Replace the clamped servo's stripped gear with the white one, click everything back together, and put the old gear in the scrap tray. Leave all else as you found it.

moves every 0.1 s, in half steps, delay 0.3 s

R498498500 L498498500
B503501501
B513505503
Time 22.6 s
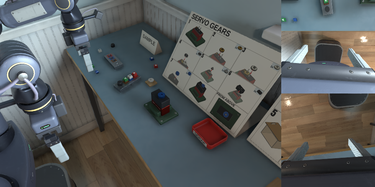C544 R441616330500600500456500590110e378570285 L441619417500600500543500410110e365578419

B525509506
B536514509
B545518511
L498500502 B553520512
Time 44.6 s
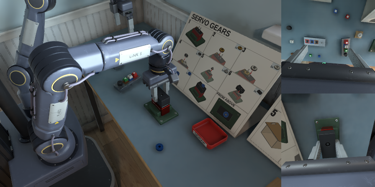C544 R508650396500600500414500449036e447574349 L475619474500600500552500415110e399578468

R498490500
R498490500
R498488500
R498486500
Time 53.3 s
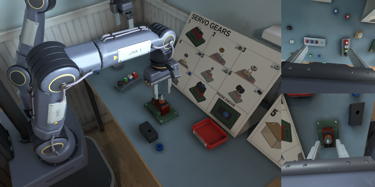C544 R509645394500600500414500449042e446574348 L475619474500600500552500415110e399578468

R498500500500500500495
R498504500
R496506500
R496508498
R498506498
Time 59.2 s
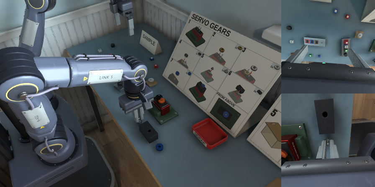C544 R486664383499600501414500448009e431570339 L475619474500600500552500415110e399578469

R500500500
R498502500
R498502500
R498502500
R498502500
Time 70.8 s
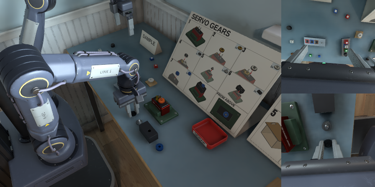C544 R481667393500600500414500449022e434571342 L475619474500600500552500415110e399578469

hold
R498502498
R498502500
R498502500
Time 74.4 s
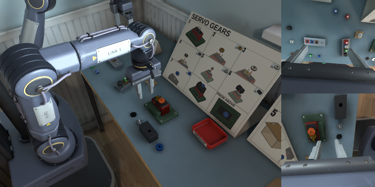C544 R498642394500600500414500449035e439572345 L475619474500600500552500415110e399578469

R518534501
R506536500
R500528500
R498518500
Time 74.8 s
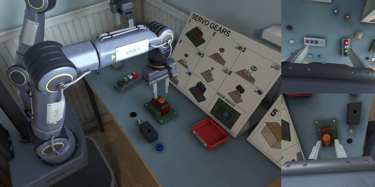C544 R508646394500600500414500449035e447574349 L475619474500600500552500415110e399578469

R498512500
hold
hold
hold
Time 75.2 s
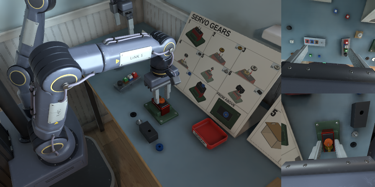C544 R509652394500600500414500449035e448574349 L475619474500600500552500415110e399578468

R498498500500500500496
R496498500
hold
R496498500500500500496
hold
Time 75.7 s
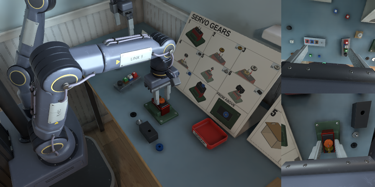C544 R509652394500600500414500449034e448574349 L475619474500600500552500415110e399578468

R498498500500500500496
hold
R498500500500500500496
hold
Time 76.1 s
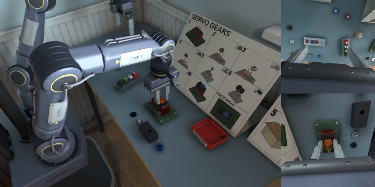C544 R509652394500600500414500449027e448574349 L475619474500600500552500415110e399578468

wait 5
R498498500
R498496500
R498494500
R498492500
R498488498
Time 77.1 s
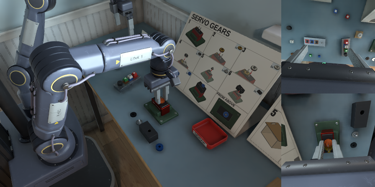C544 R509652394500600500414500449022e448574349 L475619474500600500552500415110e399578468

R496488498
R496488500
R496486500
R496486498
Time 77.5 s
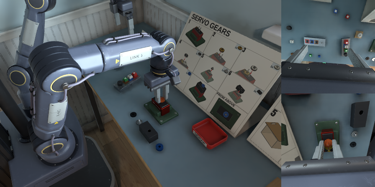C544 R509651394500600500414500449022e447574349 L475619474500600500552500415110e399578468

R496486498
R496486500
R496486498
R498488500
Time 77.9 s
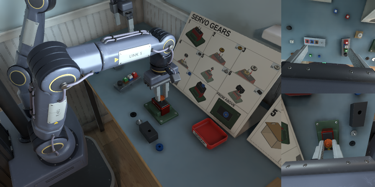C544 R509648394500600500414500449022e446574349 L475619474500600500552500415110e399578468

hold
hold
hold
R498494500
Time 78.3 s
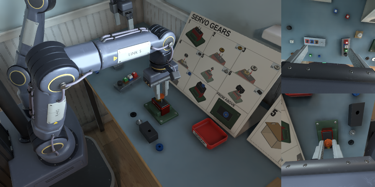C544 R508646394500600500414500449022e446574349 L475619474500600500552500415110e399578468

R498488502
R497484512
R497482522
R498486536
R496490548
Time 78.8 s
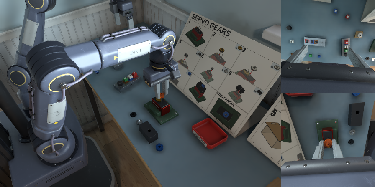C544 R508645395500600500414500449022e446574349 L475619474500600500552500415110e399578468

R495494558
R493496564
R493502568
R495508568
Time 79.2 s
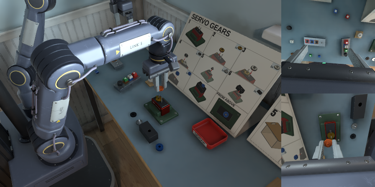C544 R508642403500600500414500449022e450575353 L475619474500600500552500415110e399578468

R495524562
R496542550
R497556532
R499560514
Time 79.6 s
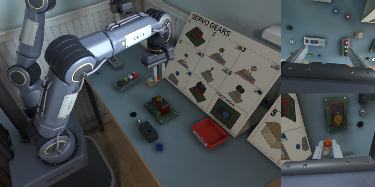C544 R507644418500600500414499449022e455577362 L475619474500600500552500415110e399578468

R498556502
R498552500
R498542500
R498534498
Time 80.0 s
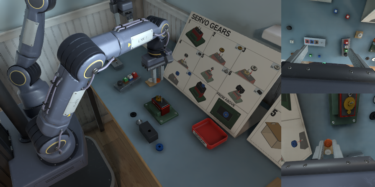C544 R507656424500600500414500449022e459580365 L475619474500600500552500415110e399578468

R498522498
R498514500
hold
hold
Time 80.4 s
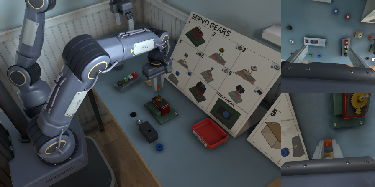C544 R507665424500600500414500449022e460581366 L475619474500600500552500415110e399578469

hold
R500498500
R500500500
R498502500
R498502500
